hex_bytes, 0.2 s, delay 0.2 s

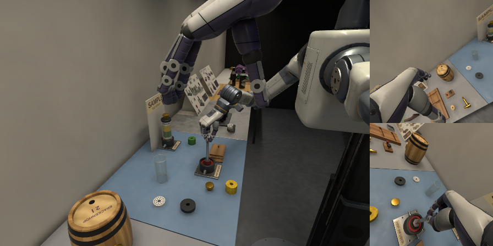R 92 433 747, -2 100 -3, -96 -3 -29, 0, tips 17 41 123, 17 53 124, 6 45 63, -10 43 56, -22 42 51. L 39 76 252, 0 100 0, 94 0 -34, 96, tips 15 12 123, 21 -106 124, 4 -106 125, -13 -107 122, -28 -104 102. Base. Camera 608, -1 42 91, 100 4 0

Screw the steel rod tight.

80B80B80A7F67E0AEAFF67FD80E7F8800800800800800800800800800800800800800800800800800800000800800800800800800800800800800800800800800800800800800
